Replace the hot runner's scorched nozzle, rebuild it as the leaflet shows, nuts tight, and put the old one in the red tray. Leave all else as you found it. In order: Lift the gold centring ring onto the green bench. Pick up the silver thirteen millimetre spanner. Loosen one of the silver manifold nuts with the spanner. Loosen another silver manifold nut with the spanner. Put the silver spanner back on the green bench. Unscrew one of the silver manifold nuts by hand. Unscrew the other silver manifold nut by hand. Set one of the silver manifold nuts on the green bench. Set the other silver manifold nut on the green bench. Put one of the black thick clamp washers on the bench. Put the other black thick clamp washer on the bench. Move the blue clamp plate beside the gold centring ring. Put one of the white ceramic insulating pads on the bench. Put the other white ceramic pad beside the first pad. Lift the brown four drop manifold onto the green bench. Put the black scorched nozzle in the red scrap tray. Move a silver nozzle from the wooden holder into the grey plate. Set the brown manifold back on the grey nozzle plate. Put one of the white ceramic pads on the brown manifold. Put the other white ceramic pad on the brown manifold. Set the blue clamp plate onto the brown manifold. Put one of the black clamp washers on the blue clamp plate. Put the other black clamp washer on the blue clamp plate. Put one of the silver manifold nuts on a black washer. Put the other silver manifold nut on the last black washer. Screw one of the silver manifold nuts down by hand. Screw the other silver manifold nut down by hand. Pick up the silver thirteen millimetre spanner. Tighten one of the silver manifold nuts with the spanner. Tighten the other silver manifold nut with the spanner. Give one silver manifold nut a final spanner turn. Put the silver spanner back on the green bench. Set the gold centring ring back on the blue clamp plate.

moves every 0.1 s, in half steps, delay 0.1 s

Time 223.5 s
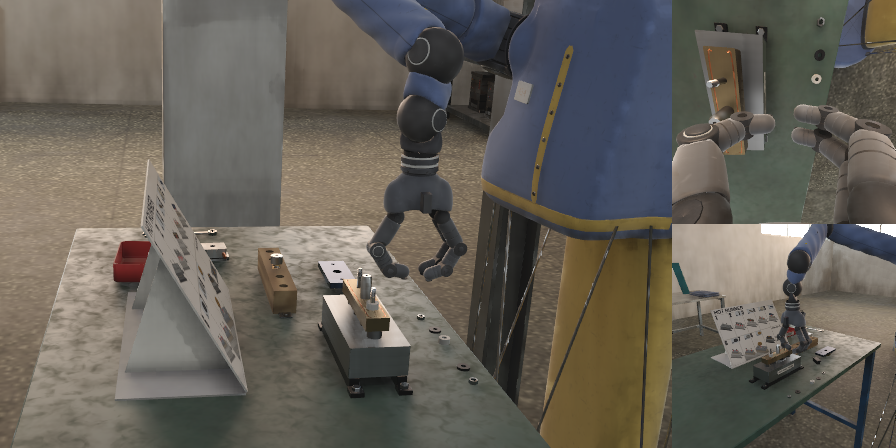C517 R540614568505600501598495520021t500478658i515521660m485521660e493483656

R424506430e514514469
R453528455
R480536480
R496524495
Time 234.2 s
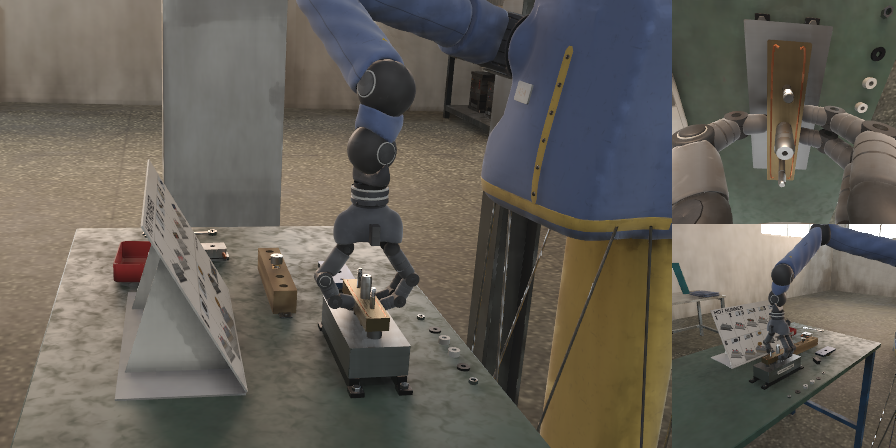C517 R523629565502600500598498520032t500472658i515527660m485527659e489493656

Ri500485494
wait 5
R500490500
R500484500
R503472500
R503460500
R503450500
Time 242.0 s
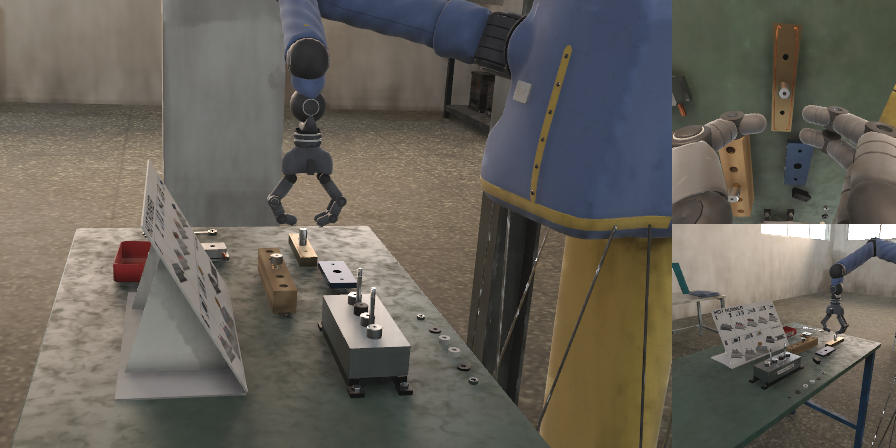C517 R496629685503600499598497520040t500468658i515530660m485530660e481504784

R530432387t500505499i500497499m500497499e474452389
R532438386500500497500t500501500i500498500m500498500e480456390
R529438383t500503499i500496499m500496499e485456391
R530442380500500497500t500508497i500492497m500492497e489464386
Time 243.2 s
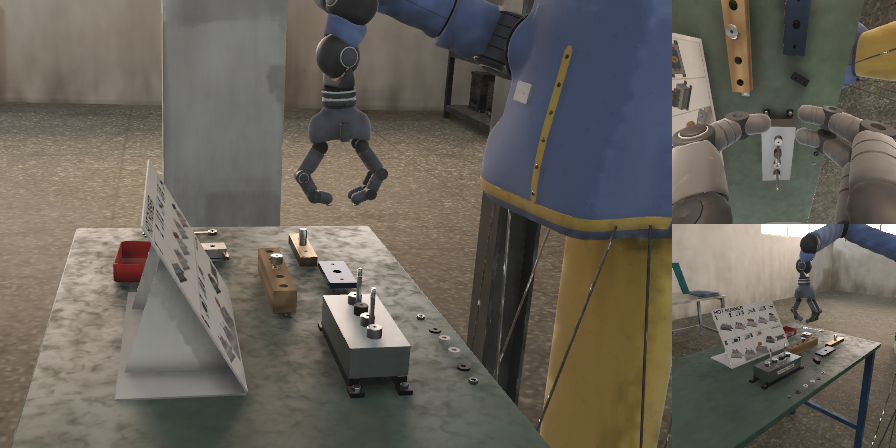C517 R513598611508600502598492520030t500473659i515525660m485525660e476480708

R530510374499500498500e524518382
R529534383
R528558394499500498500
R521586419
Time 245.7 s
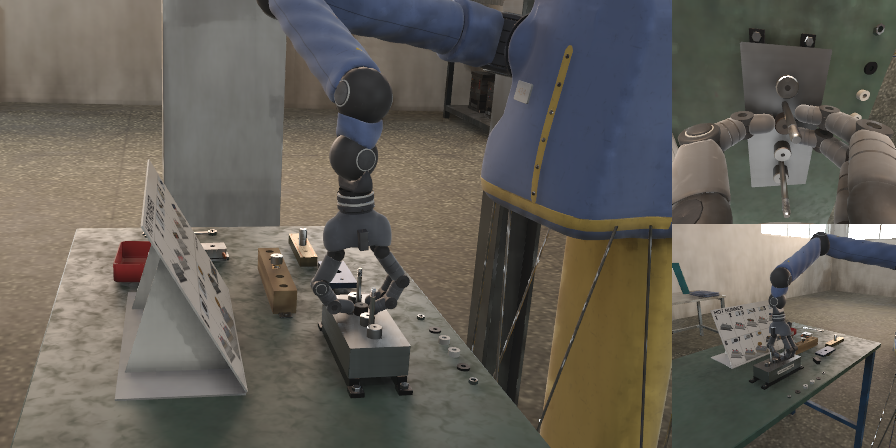C517 R521632571511599502597489520022t500478659i515522660m485522660e481505665

Ri500495500
Ri500495500m500501500
Ri500495500
Ri500495500
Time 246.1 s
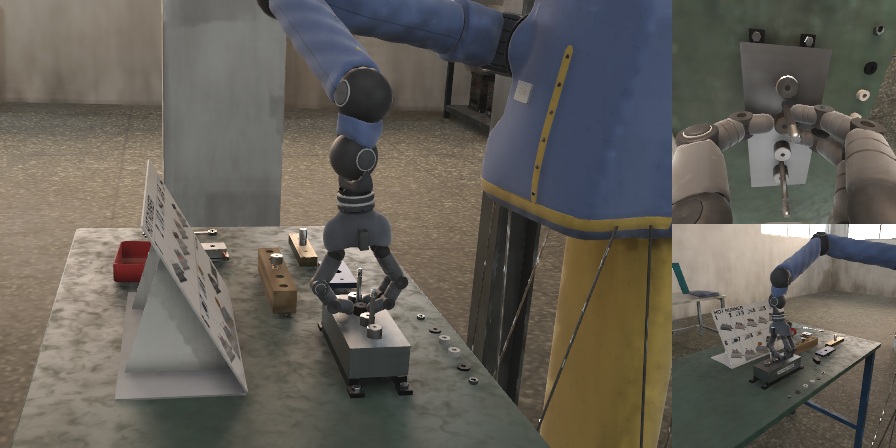C517 R521632571511599502597489520018t500477659i515515660m485518660e481505665

Ri500495500
Rt500504498i500498498m500498499
Rt500507497i500497497m500495498
Rt500509496i500495496m500494497
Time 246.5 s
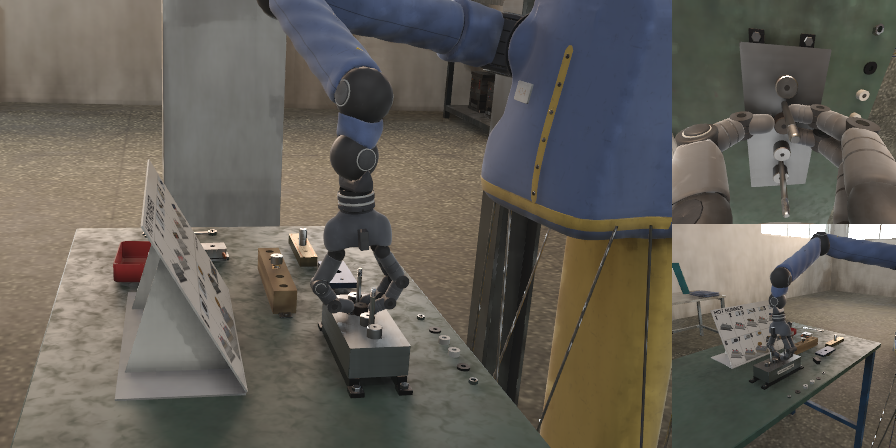C517 R522632571511599502597489520015t500478658i515512660m485519660e481505664

R502492499t500506498
R502482499t500506498i500494497m500494498
R503470500
R503460500
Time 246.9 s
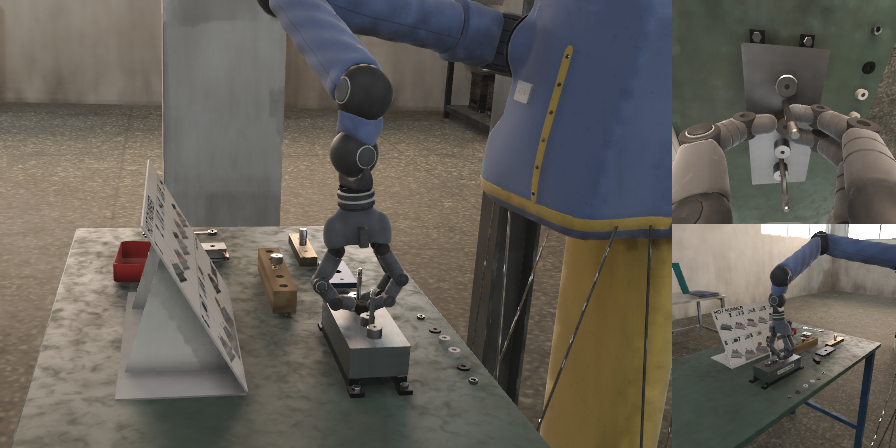C517 R521631570510599502598489519012t500480658i515512660m485518660e481504665

R503450500m500493497e506466505
R502444499
R502452499
R502468499
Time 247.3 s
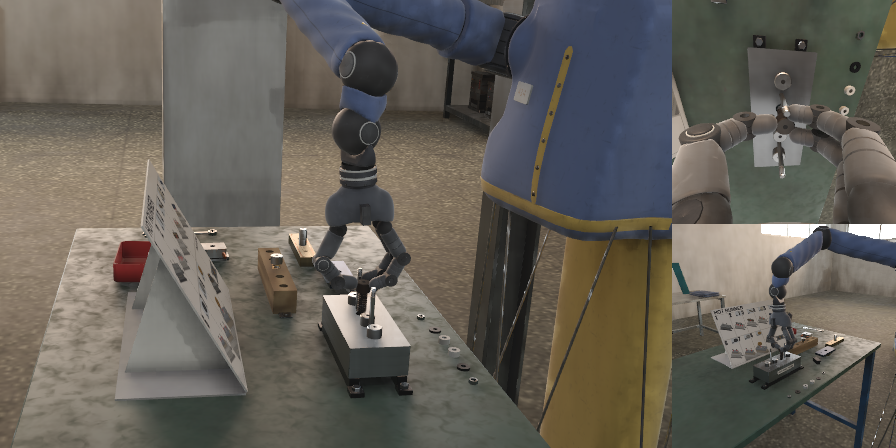C517 R522622571510599502598490520012t500480658i515512660m485518660e482497666

R500484500
hold
hold
hold
R501472502
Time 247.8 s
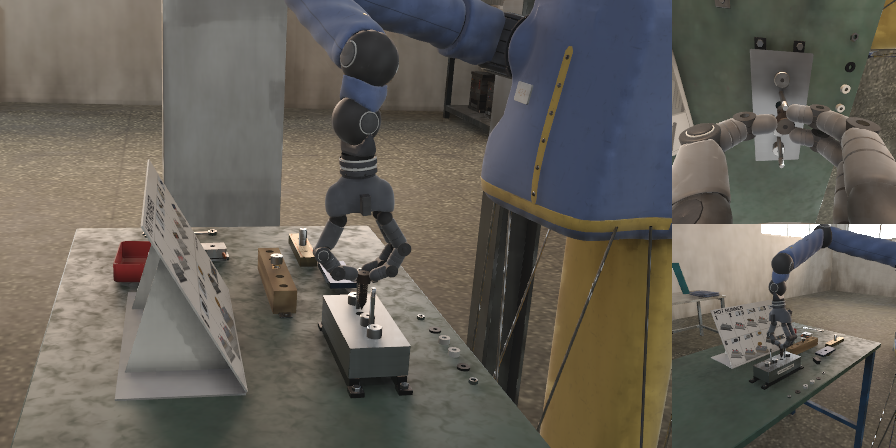C517 R521618571510599502598489519012t500480658i515512660m485518660e483495667

R498444501
R492410506501498502500
R487388512500496503500e512428529
R476374521498486504500i500496499e514412545
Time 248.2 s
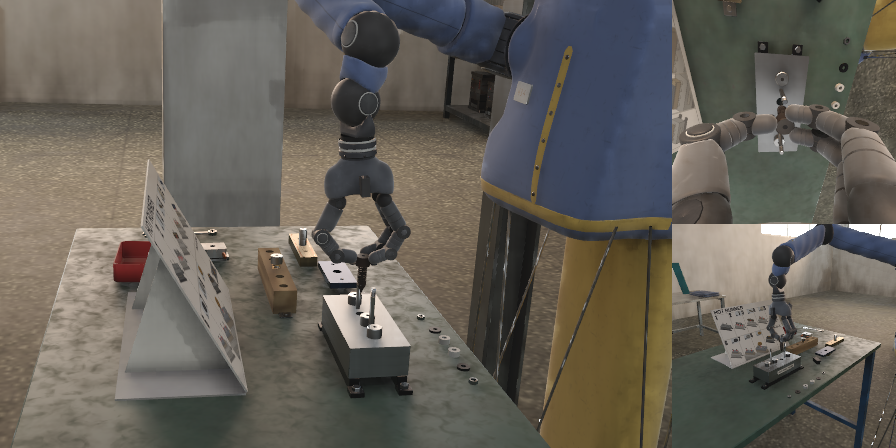C517 R520608571510599502597490520011t500480658i515511659m485518660e483489670

R467376530495476506500e514412555
R455384539494468509500e515416564
R444390545494462512500e516418571
R437402553495458514500e515426576
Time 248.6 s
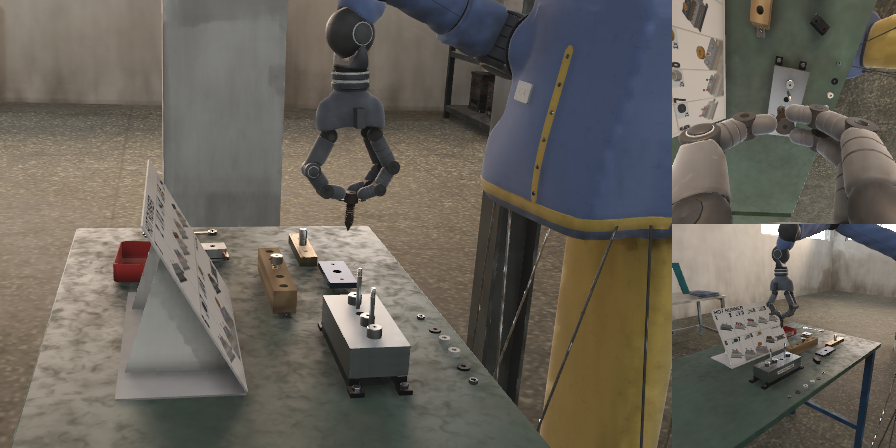C517 R513583578505600499594496535011t500480658i515510660m485518660e486470682

R429410556495454516500e516432581
R421420562496452518500e516438588
R418430567497450520500
R410438570498448524500
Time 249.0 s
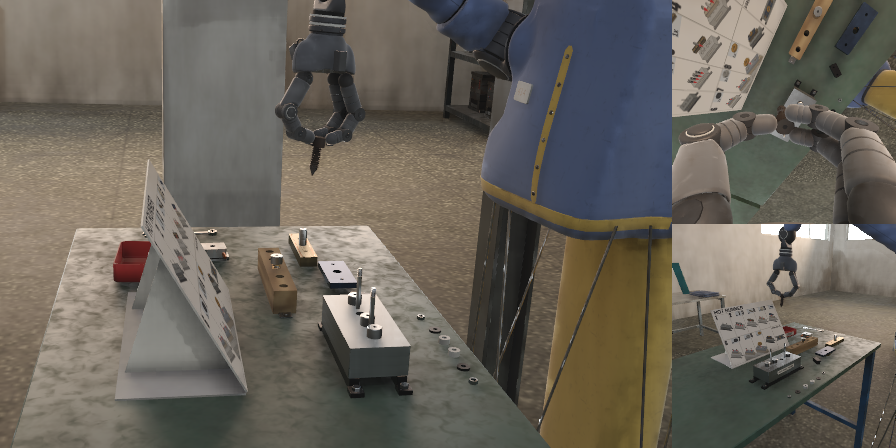C517 R497564590495600495577507563011t500480658i515510660m485518660e490455700

R410450573499448526500
R407462576501446527500e508476600
R404472578502446529500e508484604
R404484578503448530500e504496602
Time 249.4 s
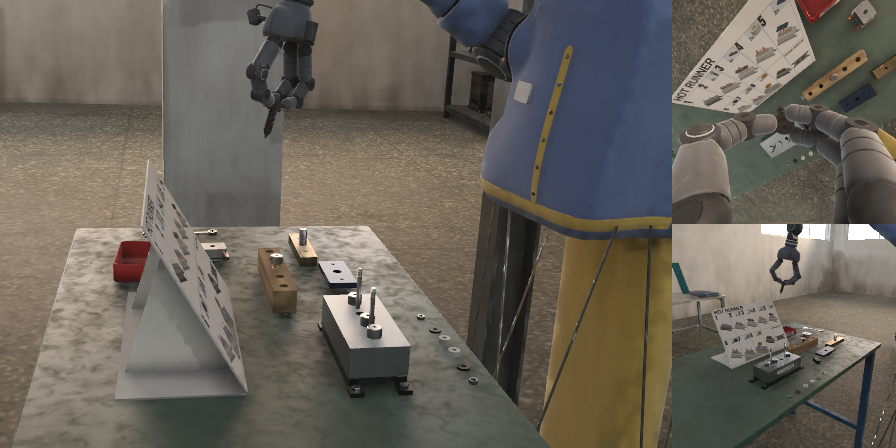C517 R477554606481598489545519587011t500480658i515510660m485518660e493447722

R404494578504448532500e500510603
R404506578507448532500e496522604
R404518578507450532500e493534603
R407532576508452534500e490542600
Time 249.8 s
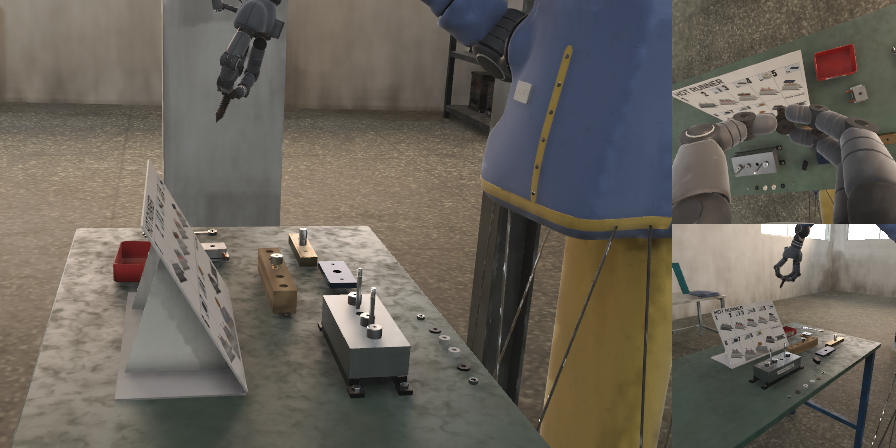C517 R456553622466592481504521598011t500480658i515510660m485518660e494448743

R408544574508454534500t500506497i500497499m500492496e488552600
R413558571508458534500e484564592
R416570568508462534500e484572588
R426584561509466531500
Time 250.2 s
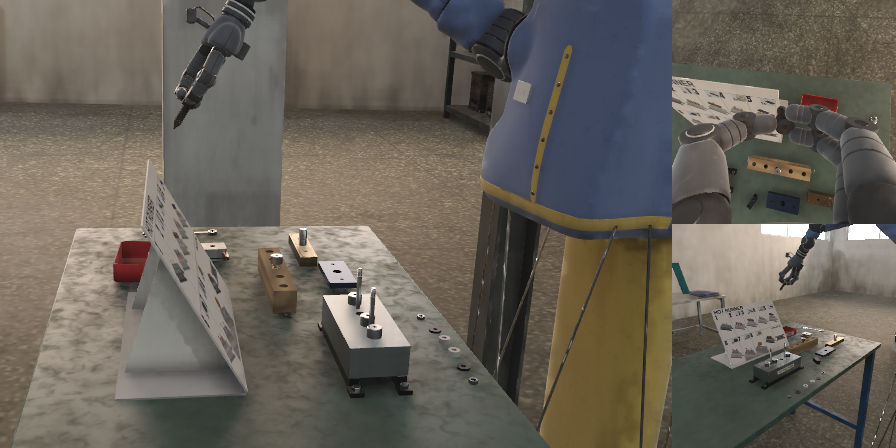C517 R436562638454584473467512594011t500480658i515511660m485518660e492457763

R435594554508470527500
R442606546508474524500e478588557
R450612540506480521500e478586544
R461620532504488515500e475586529
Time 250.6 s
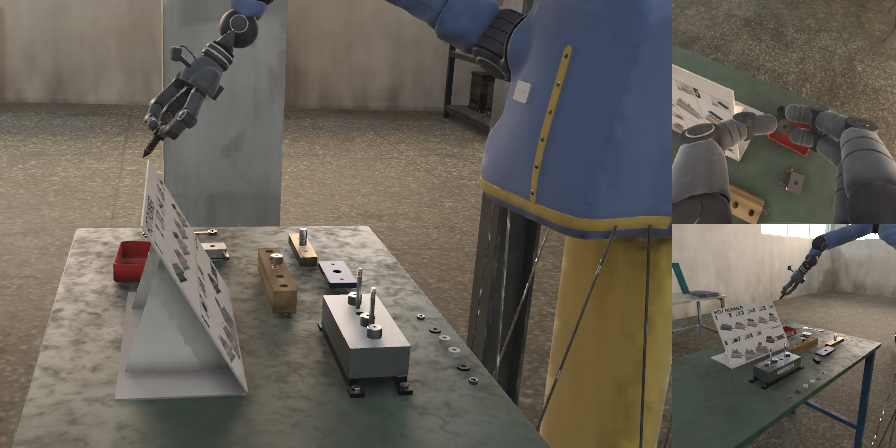C517 R421581650445577467446497584011t500480658i515511660m485518660e488473777

R472622523e472584513
R482626516e471582502
R487618510
R496598505e477590510
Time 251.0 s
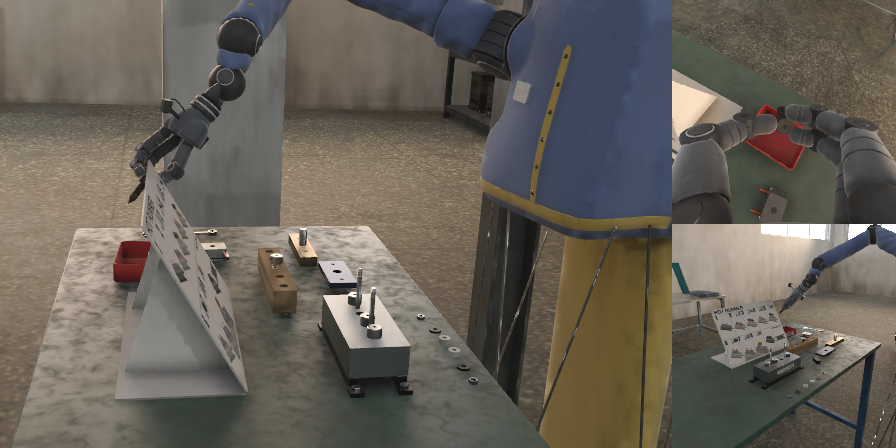C517 R414604656442574466442492581011t500480658i515511660m485518660e483489779

R501572502e484596522
R504536499e493566520
hold
hold
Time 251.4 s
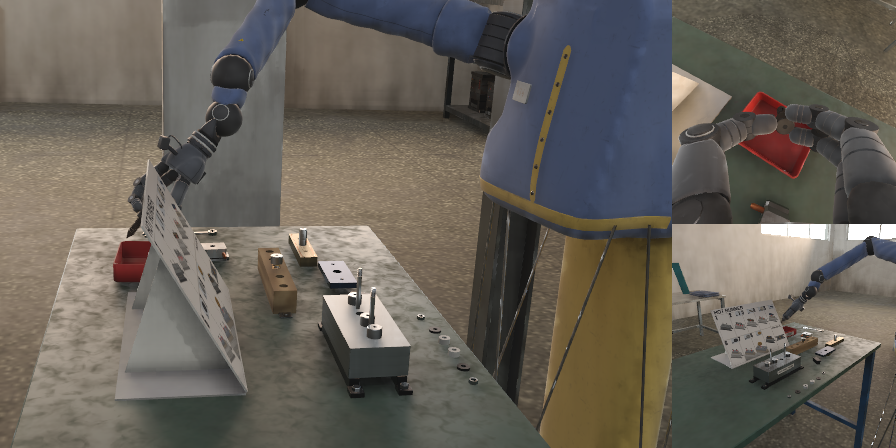C517 R412622657442574466442492581011t500480658i515511660m485518660e480504782

hold
hold
hold
hold
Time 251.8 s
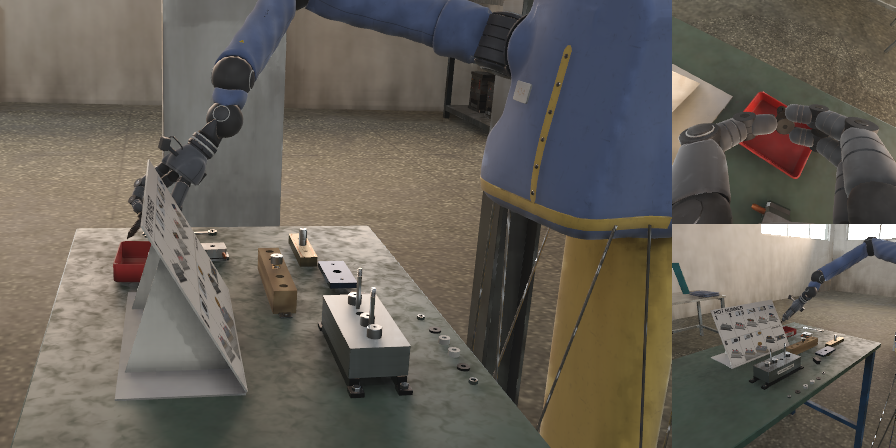C517 R412623657442574465442492581011t500480658i515511660m485518660e480504782

R502496499
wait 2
R503496498
hold
R503502498e498518504
R504516495e496540508
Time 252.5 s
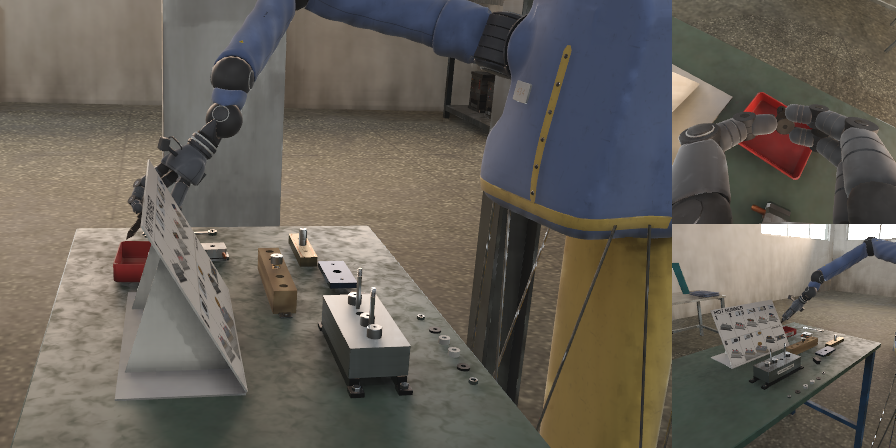C517 R412623657442574465442492581011t500480658i515511660m485518660e480504782

R505534494e494550505
R505546496e493548500
R505550496i500498499m500492495e493540498
R506548498e492534493
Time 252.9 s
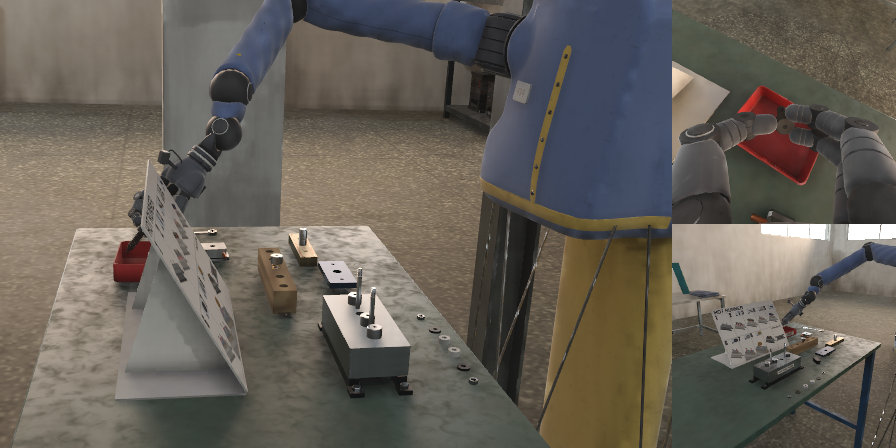C517 R412631656442574466442493581011t500480658i515511660m485518660e478512782

R503536498
R503524500
R503510500
R504502499
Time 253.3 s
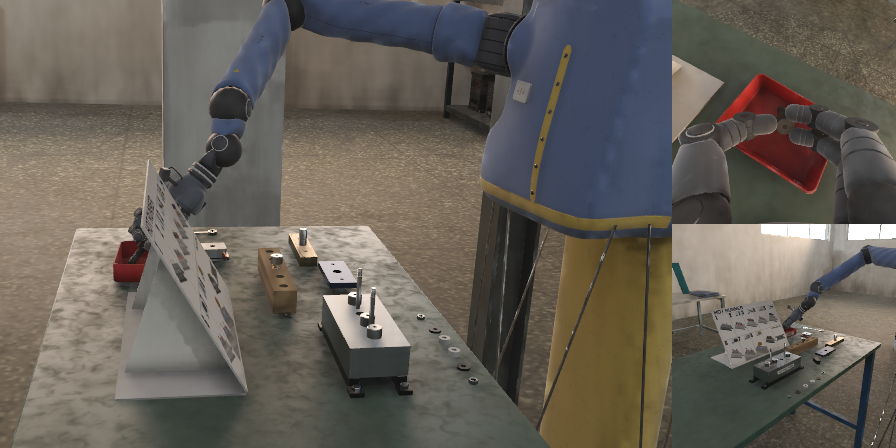C517 R412639656442574465442492581011t500480658i515511660m485518660e477517780

hold
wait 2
Rt500503499i500499500m500496498
Rt500501500i500499500m500499500
Rt500498500i500502500m500501500
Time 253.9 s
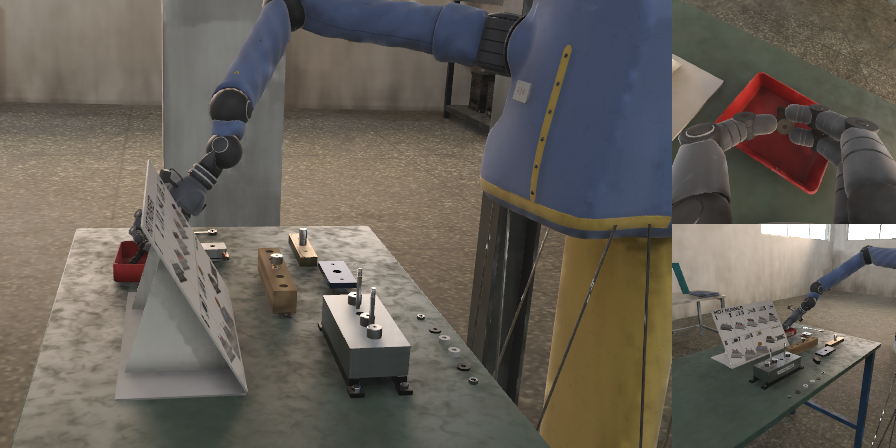C517 R413639656442574465442493581011t500480658i515511660m485518660e477518780

Rt500497500i500503500m500503500
Rt500496499i500504499m500504499
Rt500493500i500512500m500508500
Rt500493500i500514500m500509500
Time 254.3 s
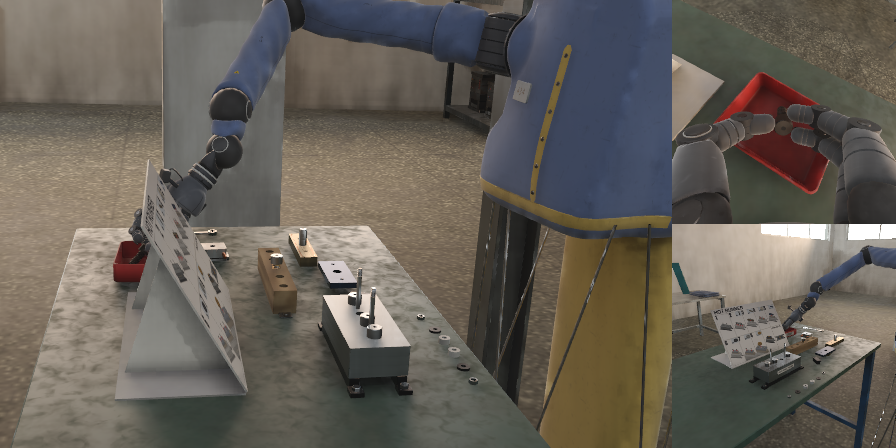C517 R413639656442574465442493581018t500477659i515514660m485521660e477518780

Rt500496500m500505500
Rm500502500
hold
hold
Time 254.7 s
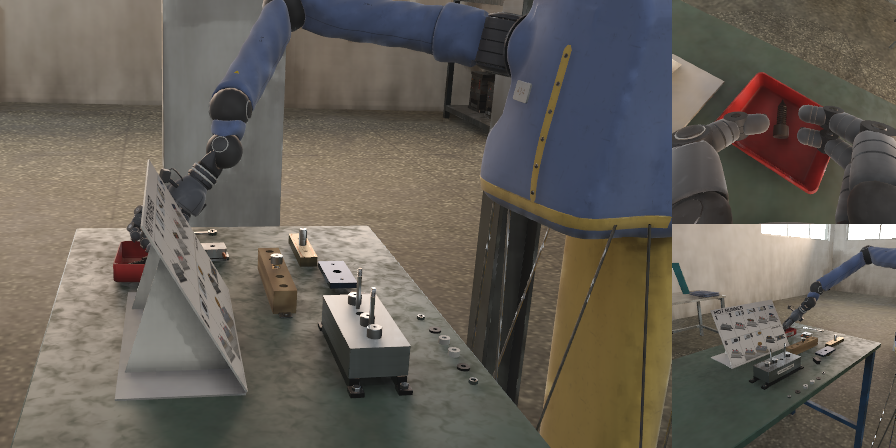C517 R413639656442574465442493581034t500471658i515527660m485528660e477518780

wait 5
R502482499
R502464499
R503448500
R507444502t500502500i500499499
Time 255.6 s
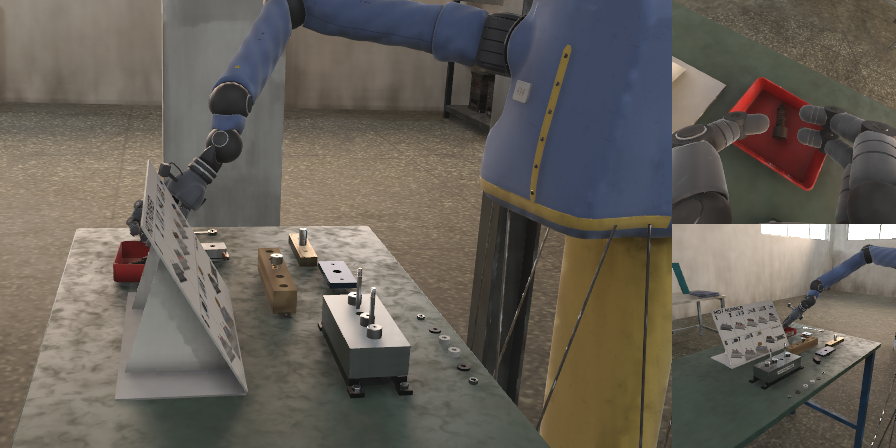C517 R413636656442574465442492581034t500471658i515527661m485528660e478516781

R520446520496510491500t500504500i500498499m500499500e516476528
R536452538490522483500t500502501m500498501e523484543
R547462535481540472500t500502500m500499500e516494531
R551474524475554461500t500504498i500497499m500497499e506498511
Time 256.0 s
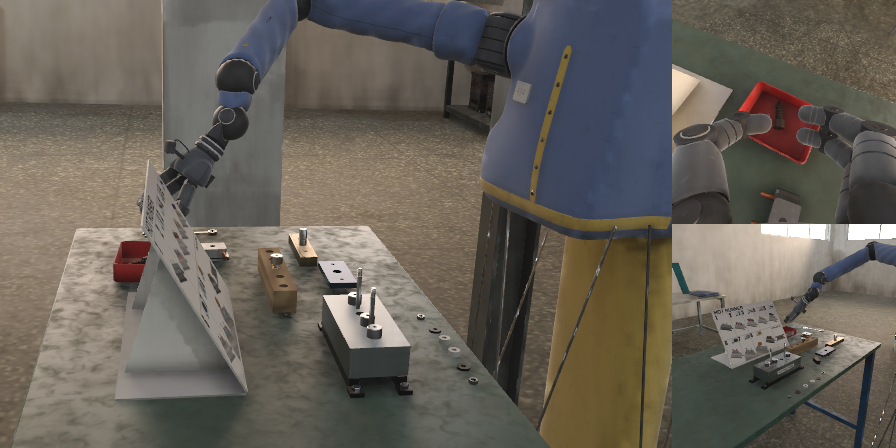C517 R418625661445576467451502587030t500474659i515526660m485527660e481511787

R551482511476562455500t500499500i500500501m500499500
R552484506476566455500
R554486502476568455500i500501501
R554490499477570457500e492494479
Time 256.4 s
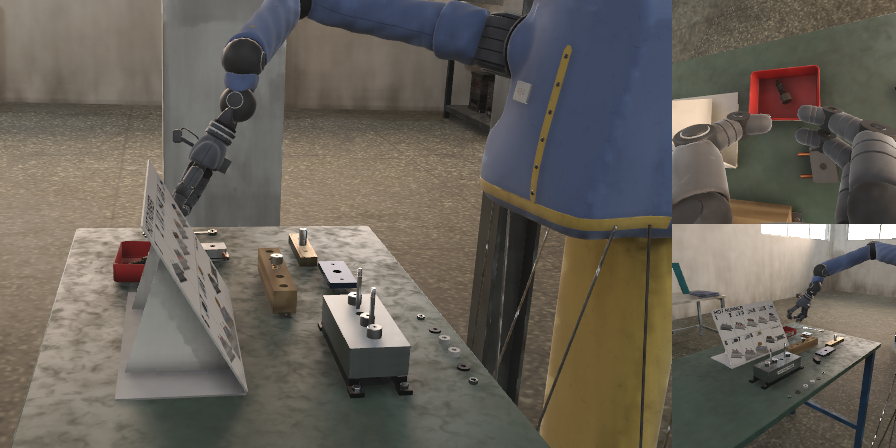C517 R428621664456586473497528596030t500474658i515525660m485526660e482510788

R556492495479574456500e489496476
R557494492481576459500e488500474
R558496491481578459500e490500477
R557496489483580460500
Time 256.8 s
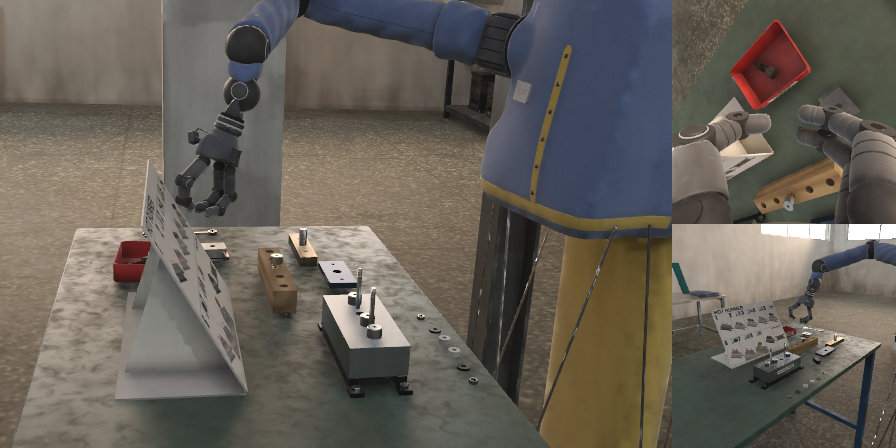C517 R440620663470593479555535576030t500473659i515525660m485526660e480509784

R559496488485582461500
R559500485487584462500
R558502484489584466500e489512476
R558502481492586466500e489510478
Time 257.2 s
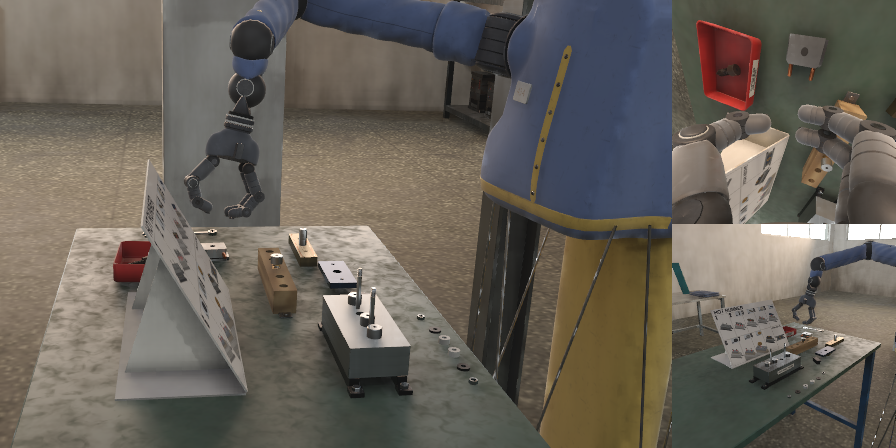C517 R452621661484597481594521526030t500473659i515525660m485526660e478510781

R559500478494584469500e489512478
R559504478495584471500e489518476
R558506477498586474500e488516474
R555504473499584476500e488514474
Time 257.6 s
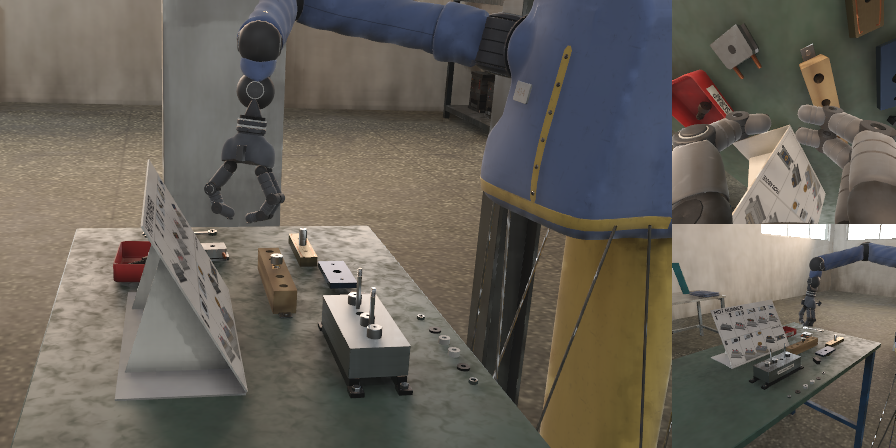C517 R462622657493598484596502472030t500473659i515525660m485526660e476512776

R553506470502582479500
R551508469503582480500
R553510460504580482500
R554512449506578485500e479514433
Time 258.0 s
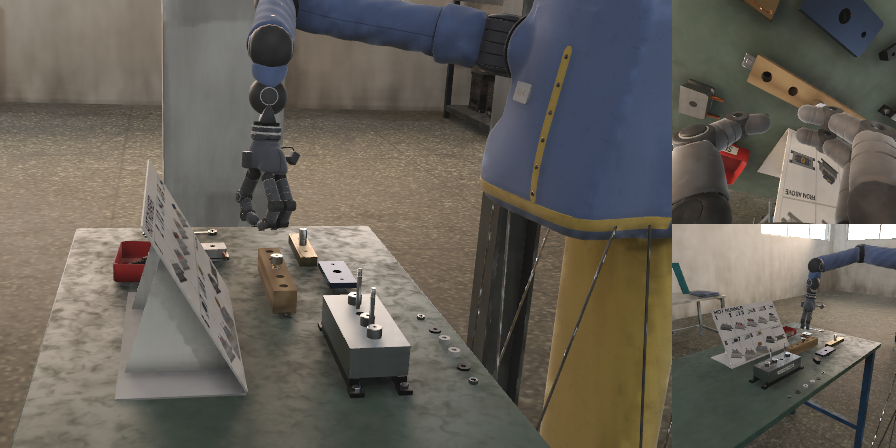C517 R474624651499599487555489417030t500473659i515525660m485526660e473515768

R548514441508568487500e480504420
R529512443505538494500e485488431
R512510456e493480450
R503502478e498484477
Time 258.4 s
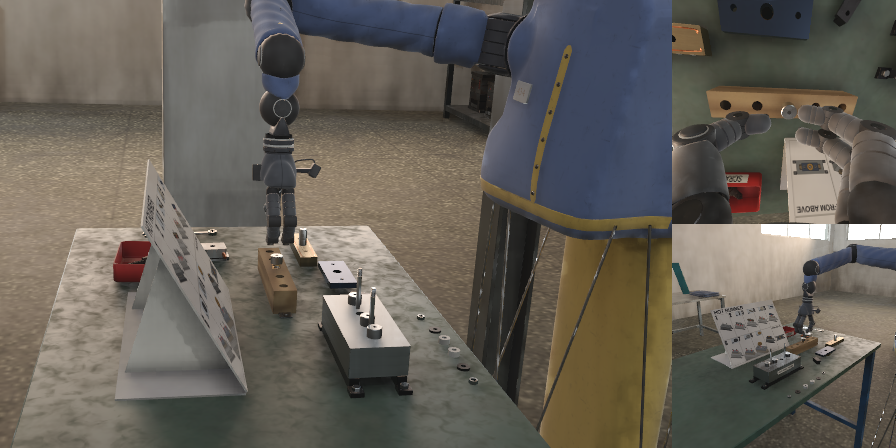C517 R482627639502600491519490402030t500473659i515525660m485526660e469516752

Re500496500
hold
hold
R504508499
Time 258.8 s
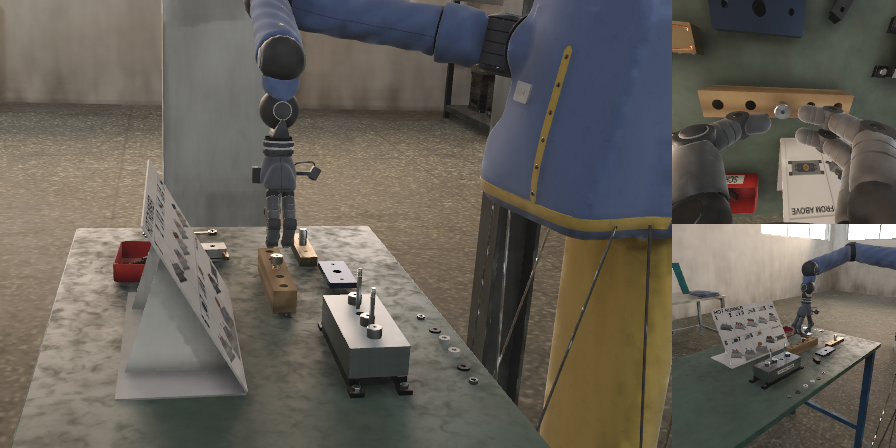C517 R482627638502600490520490402030t500473659i515525660m485526660e468513749

R504520499
R504530499
R503532500
R503526500
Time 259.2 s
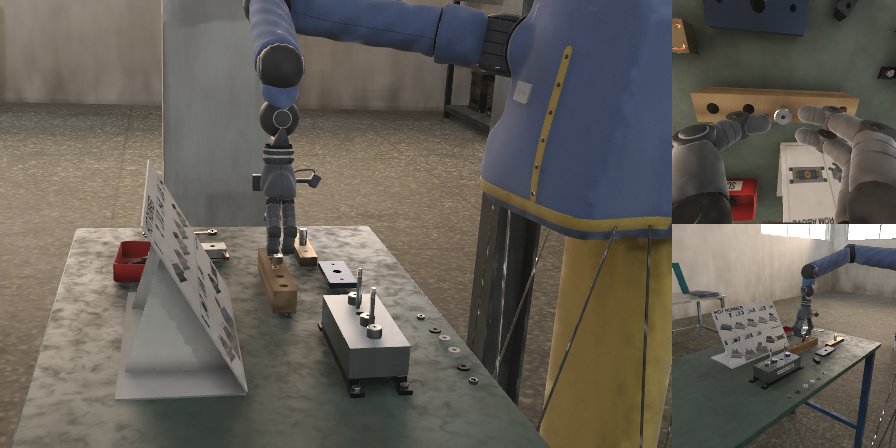C517 R482632638502600491520490402030t500473659i515525660m485526660e468516748

R503516498
R503506498
hold
hold
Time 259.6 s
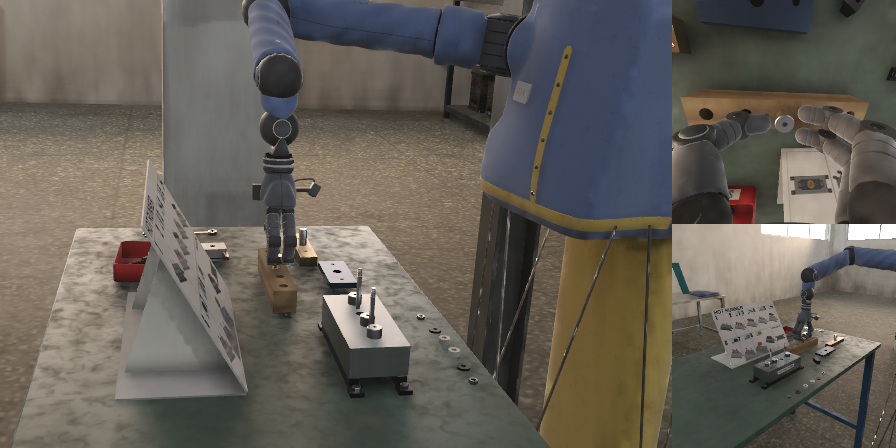C517 R482636638502600491520490402030t500473659i515525660m485526660e467519748

R503498500t500506500i500495500m500495500
hold
Ri500495500m500495500
Rt500503500i500495500m500495500
Rt500502500i500495500m500495500
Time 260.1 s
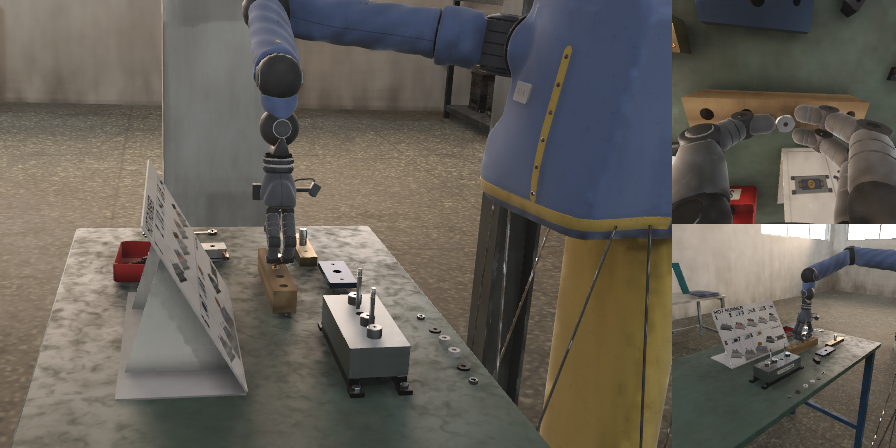C517 R482636638502600490520490402020t500478659i515521660m485521660e468519748

Rt500503500i500495500m500495500
Rt500498500i500499500m500495500
Rt500501499i500498499m500499499
Rt500504497i500497498m500498498
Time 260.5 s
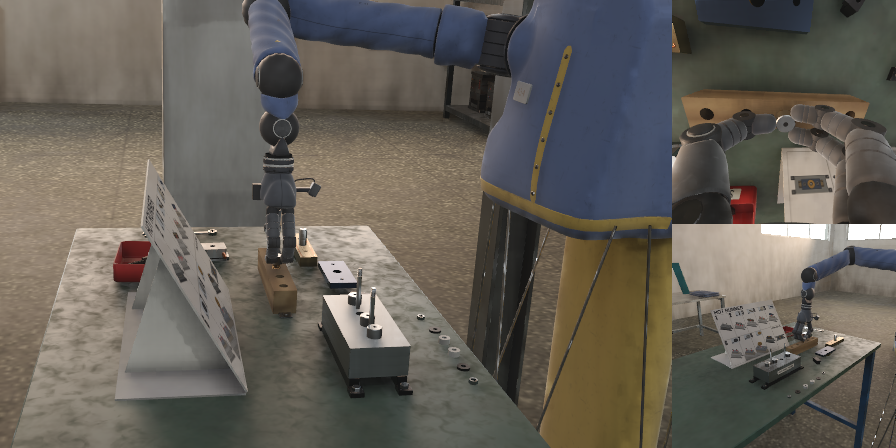C517 R482636638502600490520490402015t500479659i515517661m485516661e468519748

Rt500506497i500496498m500498498
hold
Rt500505498i500495498m500496499
hold
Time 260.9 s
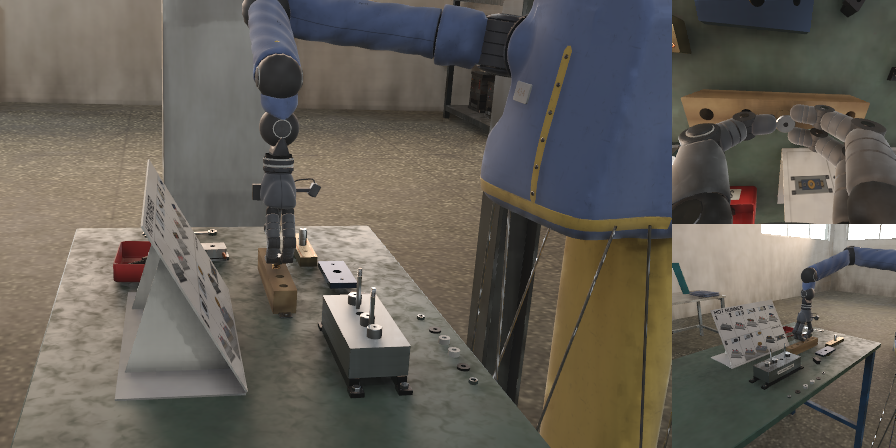C517 R482636638502600490520490402014t500480658i515516660m485516660e468519748

Rt500505498
Ri500495498
Rm500496498
hold
Rt500506497i500494497
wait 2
R503494498
R503488498
R502480499m500495498e502486509
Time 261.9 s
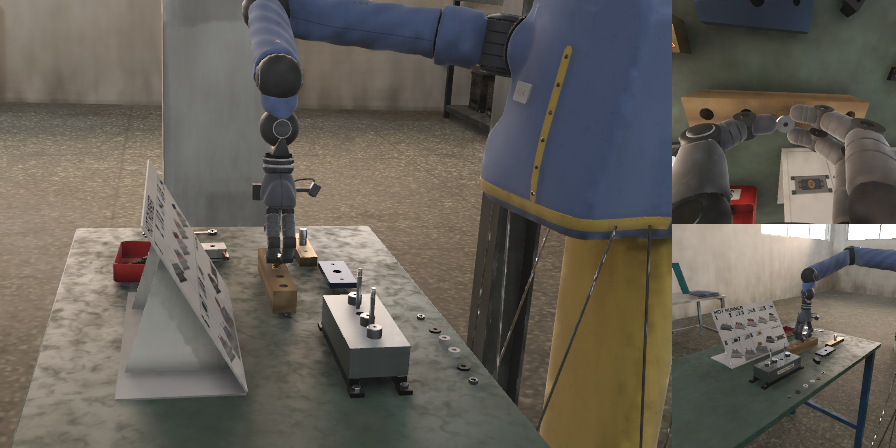C517 R482636638502600490520490402013t500480658i515516660m485515660e467519748

R503472500
R504462499
R503454498t500507497i500493497
R502458499
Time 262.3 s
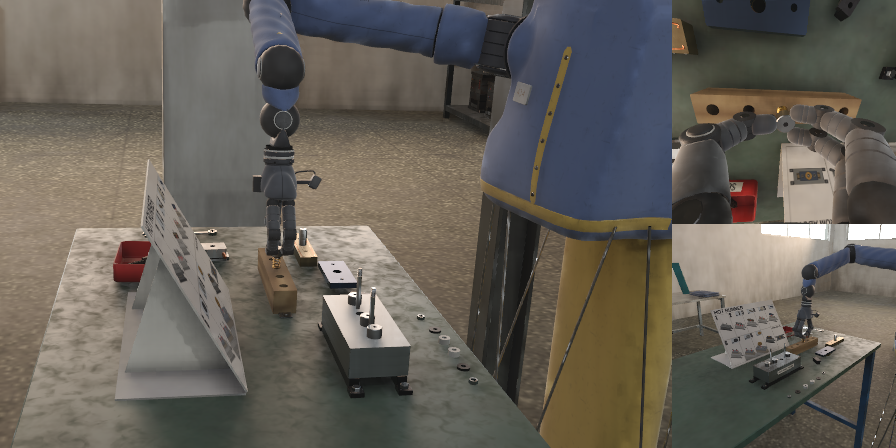C517 R482631638502599490520490402013t500480658i515516660m485515660e468515749

R503468500
R503480500
R502490499
hold
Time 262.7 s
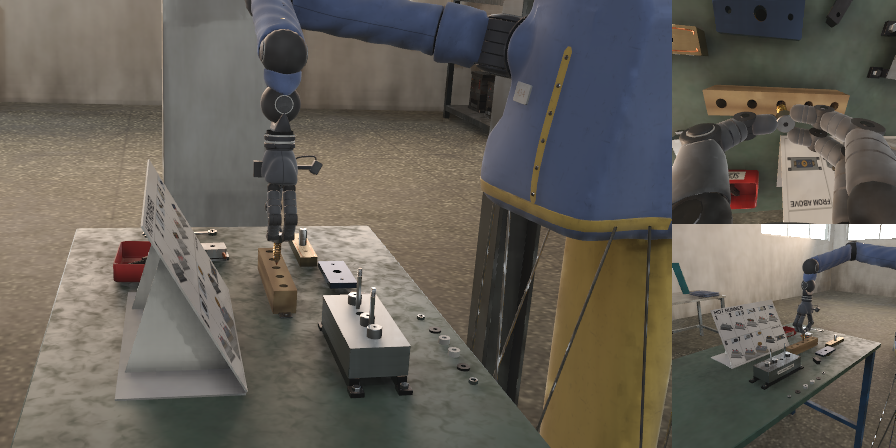C517 R482624638502600490520490402013t500481658i515516661m485515660e469512750

hold
hold
R510482487499494498500e501488494
R518466474499486498500e503456478
